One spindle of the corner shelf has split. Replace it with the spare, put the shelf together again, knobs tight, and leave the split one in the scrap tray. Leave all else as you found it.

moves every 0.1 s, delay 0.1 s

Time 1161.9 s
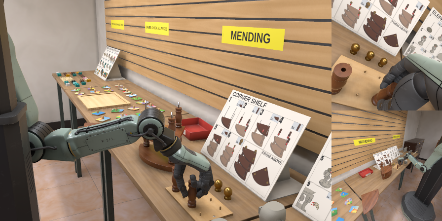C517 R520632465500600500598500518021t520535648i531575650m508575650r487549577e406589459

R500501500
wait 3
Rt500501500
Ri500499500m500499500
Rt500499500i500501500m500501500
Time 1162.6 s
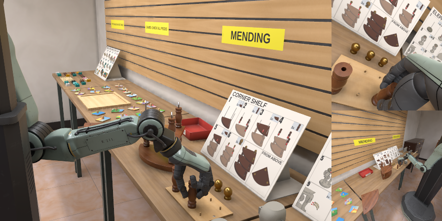C517 R520632465500600500598500518021t520535649i531575650m508575650r487549577e406589459

hold
Rt500499500i500502500m500502500
Rt500499500m500502500
Rt500497500i500503500m500503500
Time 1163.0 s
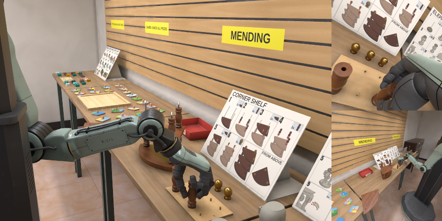C517 R520632465500600500598500518023t519534649i531576650m508576650r487549577e406589459

Rt500493500i500508500m500508500r500500501
Rt500491500i500511500m500510500
Rt500490500i500511500m500511500r500499502
Rt500494500
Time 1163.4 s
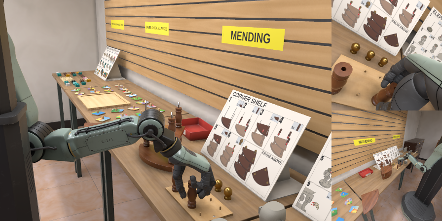C517 R520632465500600500598500518037t519528649i531583650m508584650r487549578e406589459

hold
hold
hold
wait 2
R500491500
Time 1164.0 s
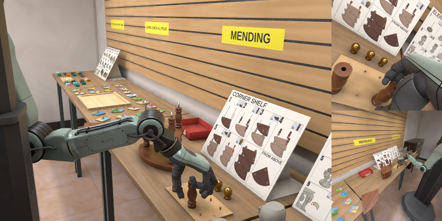C517 R520632465500600500598500518050t519522649i531590650m508591650r487548579e406589459

R499480501
R500468501
R500459501
R499456506500498500500
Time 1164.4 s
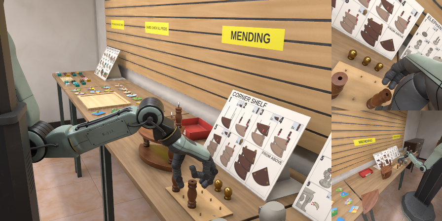C517 R520621465501600500598499518050t519522649i531590650m508591650r487548579e407589459

R497457513500497500500
R496460519500496501500
R495463523500495501500
R494463525500494501500
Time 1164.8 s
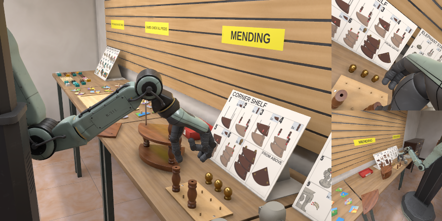C517 R518603472501600499597499523050t519522649i531590650m508591650r487548579e413587460

R493464525501495501500
R493465525501495501500
R492468527500494501500
R491475533500494501500
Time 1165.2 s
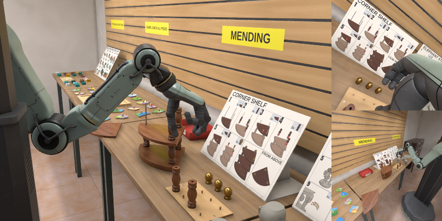C517 R515587483501600500595499531050t519522649i531590650m508591650r487548579e419585463

R491484539500494501500
R492490543500495500500
R493491544501495500500
R493492544501494500500
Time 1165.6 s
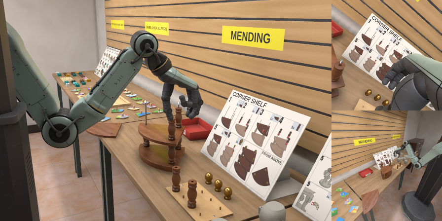C517 R511580501501600499592499539050t519522649i531590650m508591650r487548579e423582470

R492494544501494500500
R491494544500495500500
R491495542500495500500
R492503539501495500500
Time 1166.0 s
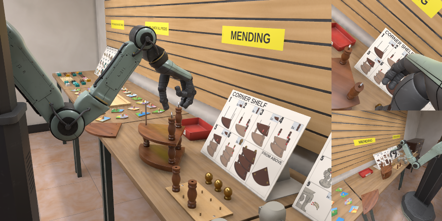C517 R507577520501600499588500547050t519522649i531590650m508591650r487548579e425580478

R493512534501496500500
R496515520
R499515506501499500500
R499519499
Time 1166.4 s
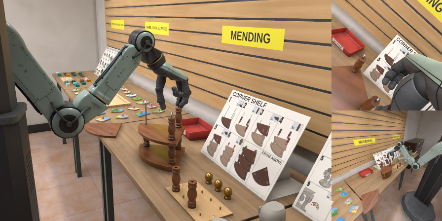C517 R504582532501600500586500551050t519522649i531590650m508591650r487548579e423580483

R499524498
R500526498
R500527499
R500526500
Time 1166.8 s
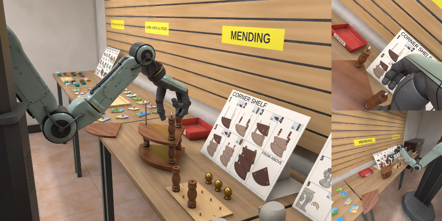C517 R504593532500600500586500551050t519522649i531590650m508591650r487548579e418583480

R500525500
R499520500
R499514500
R500507500
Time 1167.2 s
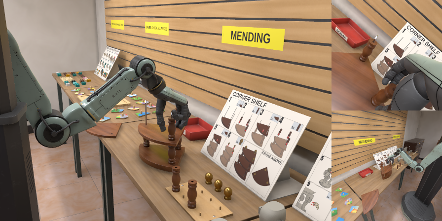C517 R504603532500600500586500551050t519522649i531590650m508591650r487548579e413586478

hold
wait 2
Rt500505500i500496500m500496500
Rt500508500i500493500m500493500
Rt500511500i500490500m500490500
